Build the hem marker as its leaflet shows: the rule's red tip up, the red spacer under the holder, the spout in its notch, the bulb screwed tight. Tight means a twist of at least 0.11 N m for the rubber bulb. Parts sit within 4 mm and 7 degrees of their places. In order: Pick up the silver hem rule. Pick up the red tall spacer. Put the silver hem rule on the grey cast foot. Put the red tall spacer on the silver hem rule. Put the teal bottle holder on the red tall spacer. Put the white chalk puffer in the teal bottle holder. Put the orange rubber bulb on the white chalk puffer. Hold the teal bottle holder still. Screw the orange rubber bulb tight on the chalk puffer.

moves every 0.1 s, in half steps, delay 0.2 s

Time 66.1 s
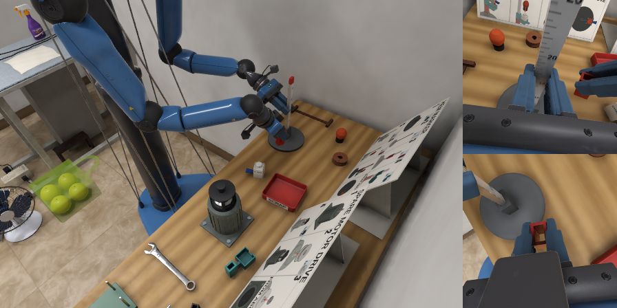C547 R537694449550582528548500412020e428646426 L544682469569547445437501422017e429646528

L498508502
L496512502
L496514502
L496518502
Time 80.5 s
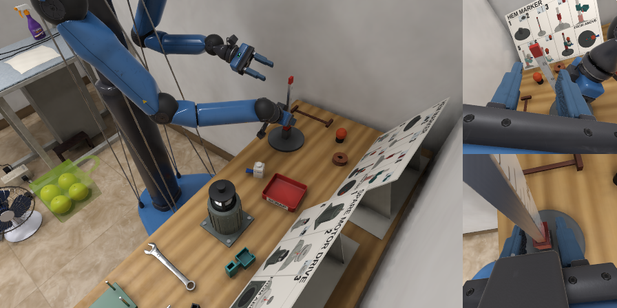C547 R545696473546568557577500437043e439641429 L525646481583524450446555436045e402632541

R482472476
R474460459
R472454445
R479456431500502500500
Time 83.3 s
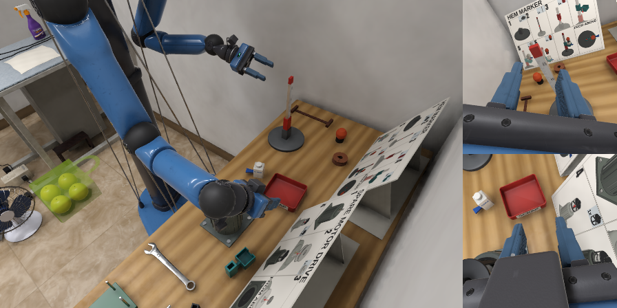C547 R516671363551571550570500428043e432638393 L525646480583524450446555436045e402632541

R444536446498504500500
R445536446
R448536444500502502500
R448538440500504502500
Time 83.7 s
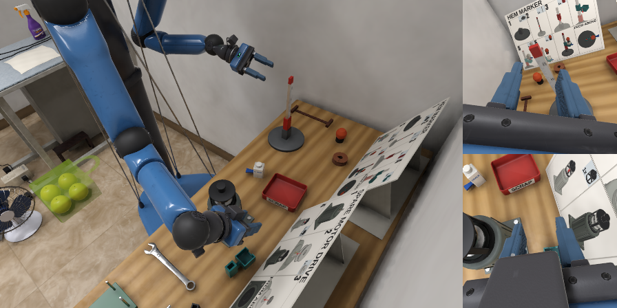C547 R503680350552570549568500427043e428638388 L525646480583524450446555436045e402632541

R448536438
R455528451498502500500
R467518466498502500500
R484510484
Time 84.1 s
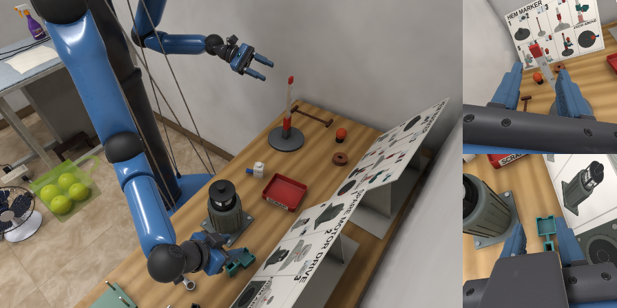C547 R491688337553570548567501426043e425635381 L525646480583524450446555436045e402632541

hold
hold
hold
R500500500
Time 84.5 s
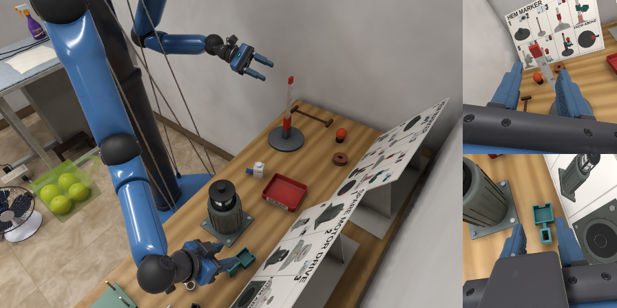C547 R488690334553571547566500425043e424633378 L525646480583524450446555436045e402632541

R500510498e500508498 L500510500e498510498
R500526500e500526498 L500526500e498526498
R500540500e500538500 L500538500e500538500
R500548500e500540498 L500548500e500540500
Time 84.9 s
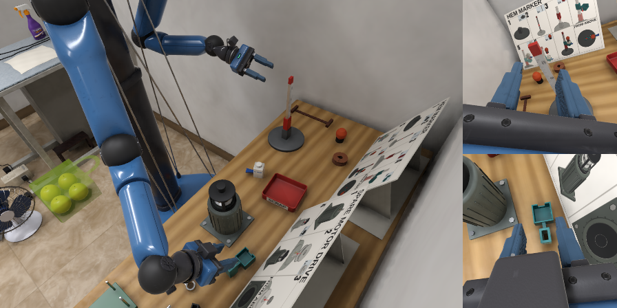C547 R488691334553571547566500425043e424634378 L525648481583524450446555436045e402632541

R500546500e500538498 L500548500e500540500
R500542500e500538500 L500542500e500540500
R500538500e500540500 L500538500e500540498
R500530500e500542502 L500530500e498540498
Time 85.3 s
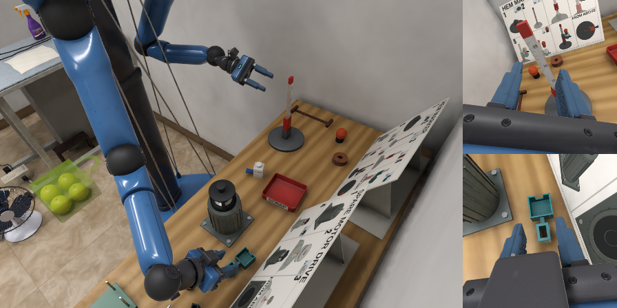C547 R488702334553571547566500425043e424642377 L525658480583524450446555436045e402641541

R500514502e498532504 L500514500e498528500
hold
hold
hold
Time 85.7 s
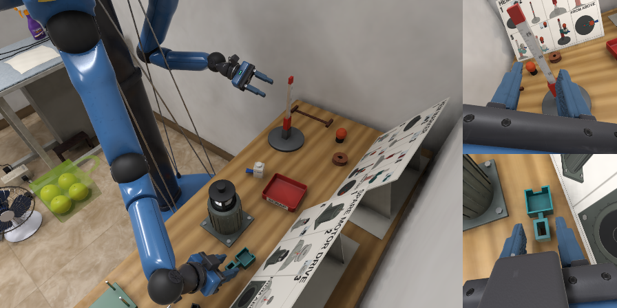C547 R488707334553571547566500425043e424651378 L525663480583524450446555436045e402649541

hold
R502512500500500500497
R504522502
R506526505
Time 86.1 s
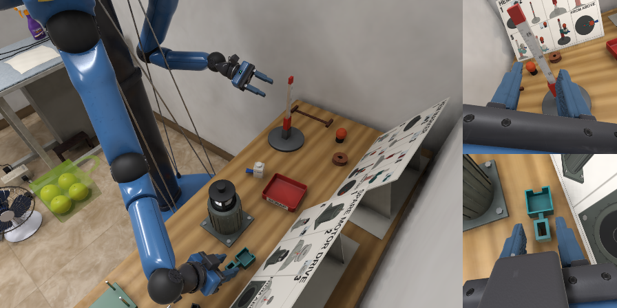C547 R488707334553571547566500425043e424651378 L525663480583524450446555436045e402649541

R506524505
R504520504
R502514502
R502508502
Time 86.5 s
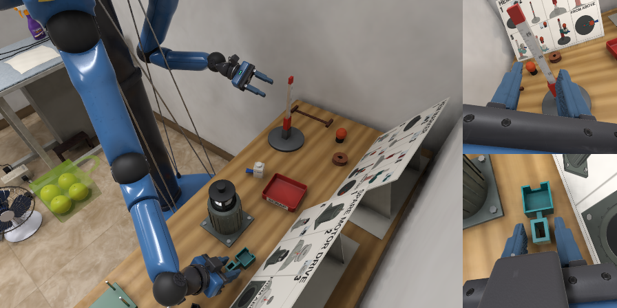C547 R489713335553571547566500425040e425650377 L525663480583524450446555436045e402649541

hold
hold
hold
R498500500500500500461
hold
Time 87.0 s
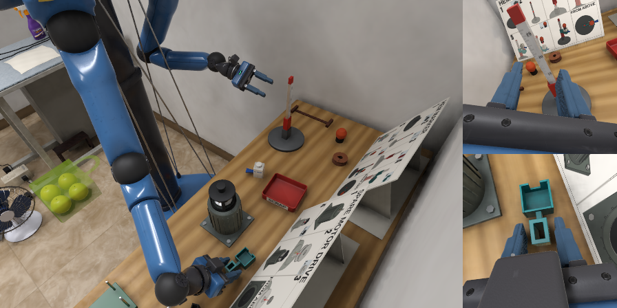C547 R489714335553571547566500425040e425650377 L525663480583524450446555436045e402649541

hold
hold
hold
hold
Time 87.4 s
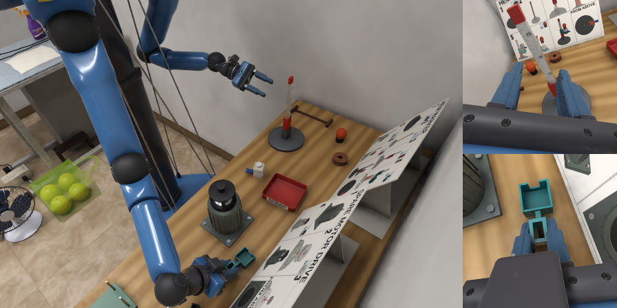C547 R489714335553571547566500425021e425650377 L525663480583524450446555436045e402649541

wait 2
R500496500 L498496500
R500486500e500488500 L500486500e498486498
R500470500e500470498 L500474502e498472496
R500458500e500460498 L500460502e498460498
R500448500e498460502 L498452502e500458500
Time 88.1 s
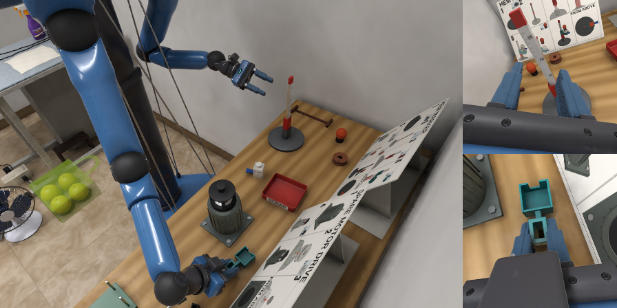C547 R489712335553571547566500425021e425649377 L525661480583524450446555436045e402648541

R500444500e498462504 L498448500e500460500
R500452502e498462502 L500454500e500460500
R500460502e500460500 L500460500e500460498
R500462500e500460498 L500462500e500460500
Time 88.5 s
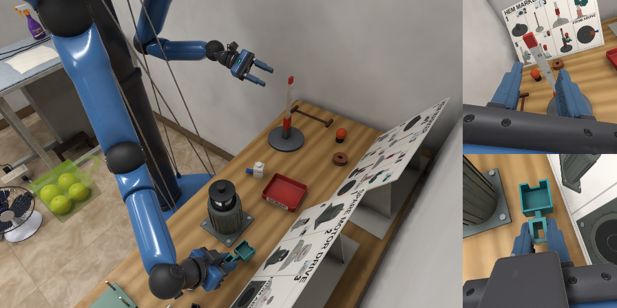C547 R489701335553571547566500425021e425640377 L525650480583524450446555436045e402639541

R500460500e500460498 L500462500e500460500
R498456500e500460500 L500460500e500460500
R498456500e500460500 L500460502e500460500
R500460500e500460498 L498462502e498460498
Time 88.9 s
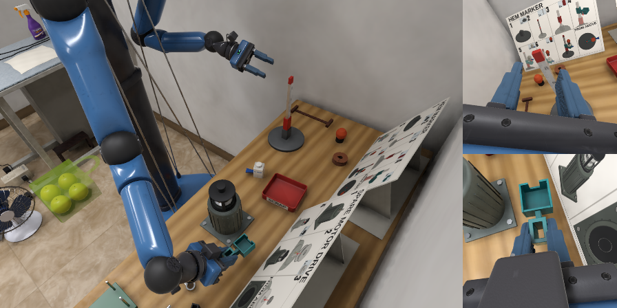C547 R489693335553571547566500425021e425631377 L525642480583524450446555436045e402630541

R500460500e500460500 L498460500e500460500
R500464500e500460498 L500464500e500460500
R500476500e500460496 L500476500e500464498
R500488502e500476496 Le500480500
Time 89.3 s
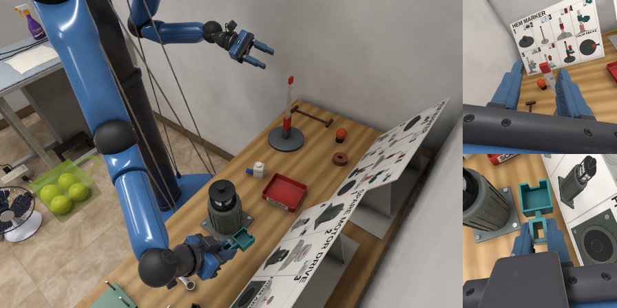C547 R489684335553571547566500425021e425622377 L525633480583524450446555436045e402621541

L500498500
hold
hold
hold
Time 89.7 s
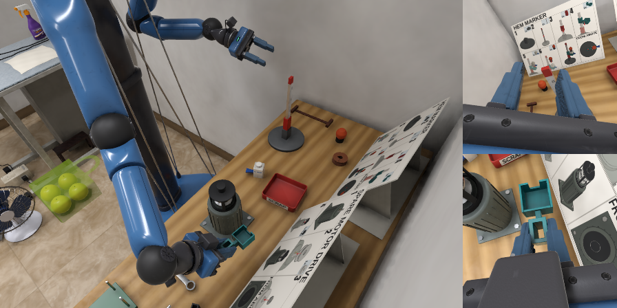C547 R489682335553571547566500425021e425617377 L525631480583524450446555436045e402617541

R511488513
R525476529
R539470546
R552464560502498498500
R558460563502496498500
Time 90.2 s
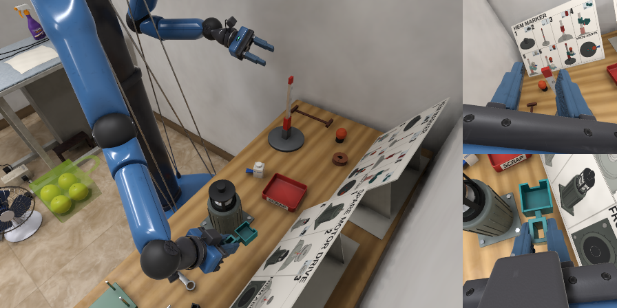C547 R492680338553571547566500425021e425619380 L525631480583524450446555436045e402617541

R558460559
R558462557
R556464558500498498500
R552462562500496498500
